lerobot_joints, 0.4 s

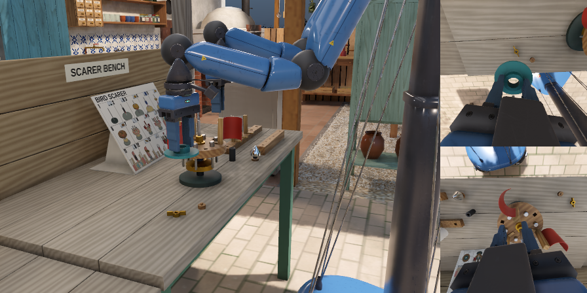R joints -34 27 82 1 -110 -144, 502 68 241, -1 0 -100, 3 100 0, 34. L joints 19 20 86 0 -106 -44, 530 370 205, 0 0 -100, -42 -91 0, 40. Torso joints 838. Base. Camera 241 1270 464, 20 -94 -27, -98 -20 -2
{"right_j1.pos": -33.6, "right_j2.pos": 27.0, "right_j3.pos": 82.0, "right_j4.pos": 0.7, "right_j5.pos": -109.5, "right_j6.pos": -144.3, "right_grip.pos": 36, "left_j1.pos": 19.0, "left_j2.pos": 20.2, "left_j3.pos": 86.1, "left_j4.pos": 0.1, "left_j5.pos": -106.3, "left_j6.pos": -44.1, "left_grip.pos": 42, "t1.pos": 838.4, "forward.pos": 0.0, "left.pos": 0.0, "turn_left.pos": 0.0}

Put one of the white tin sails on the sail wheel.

{"right_j1.pos": -29.4, "right_j2.pos": 23.0, "right_j3.pos": 88.2, "right_j4.pos": -0.2, "right_j5.pos": -111.3, "right_j6.pos": -132.6, "right_grip.pos": 36, "left_j1.pos": 19.0, "left_j2.pos": 20.2, "left_j3.pos": 86.2, "left_j4.pos": 0.1, "left_j5.pos": -106.4, "left_j6.pos": -44.1, "left_grip.pos": 31, "t1.pos": 838.4, "forward.pos": -0.1, "left.pos": -0.1, "turn_left.pos": 0.0}
